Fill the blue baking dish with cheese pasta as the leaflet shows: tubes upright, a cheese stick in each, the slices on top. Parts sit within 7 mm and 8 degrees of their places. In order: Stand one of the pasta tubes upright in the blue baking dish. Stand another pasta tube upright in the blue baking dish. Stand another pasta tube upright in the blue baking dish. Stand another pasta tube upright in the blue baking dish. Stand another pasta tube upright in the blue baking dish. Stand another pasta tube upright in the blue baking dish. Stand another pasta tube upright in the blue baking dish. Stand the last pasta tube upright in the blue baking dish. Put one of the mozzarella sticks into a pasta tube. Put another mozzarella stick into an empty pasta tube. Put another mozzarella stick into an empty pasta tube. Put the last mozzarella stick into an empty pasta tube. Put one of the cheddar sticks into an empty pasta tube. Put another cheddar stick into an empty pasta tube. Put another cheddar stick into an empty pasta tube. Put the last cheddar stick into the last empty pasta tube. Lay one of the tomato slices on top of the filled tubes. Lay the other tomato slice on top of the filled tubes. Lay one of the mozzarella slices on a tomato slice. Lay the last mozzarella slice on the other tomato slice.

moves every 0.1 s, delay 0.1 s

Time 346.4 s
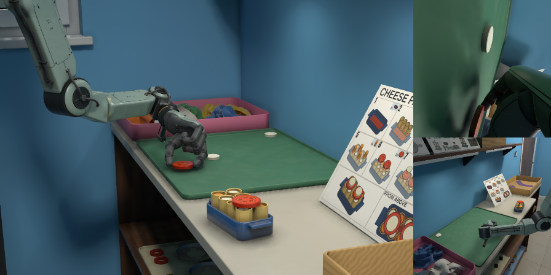C513 R482617682482550415598500480034t518519649i519591650m508554579r487551570e409568667

R500496496500499500500
R501492491
R503488486500499500500
R505484483500498500500
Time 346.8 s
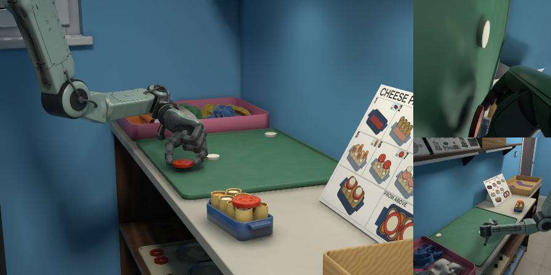C513 R482614679483550415598500481034t518519649i519591650m508554579r487551570e408569665

R506480477500498500500
R507476473499498500500
R507476469499498500500
R508479467499497500500
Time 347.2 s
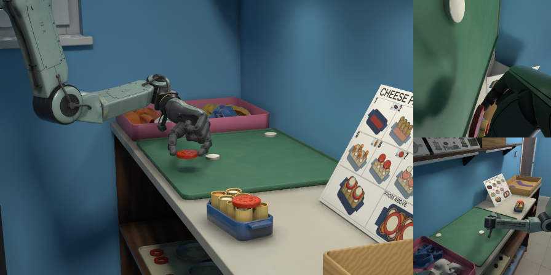C513 R486605669486550415599500484034t518519649i519591650m508554579r487551570e404571658

R509485465499496500500
R509491462499496500500
R508496460499497500500
R509498459499496500500
